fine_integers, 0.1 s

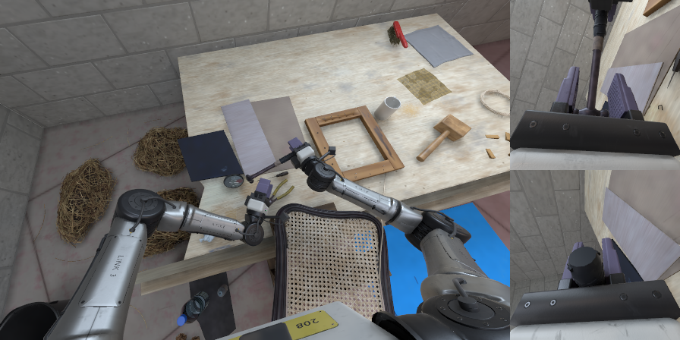R 530 -249 200, 95 14 -30, -25 -27 -93, 21. L 407 -103 183, 84 -55 7, -7 -22 -97, 40. Base. Camera 216 -14 816, 37 -9 -92, -25 -97 0
52978,-24928,19978,-16814,11456,-11066,2132,40666,-10274,18323,-10496,15054,-18239,4048,0,0,0

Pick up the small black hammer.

52287,-26787,19776,-16474,11904,-11061,18,39431,-9445,18219,-10478,15019,-18256,4048,-5,2,0
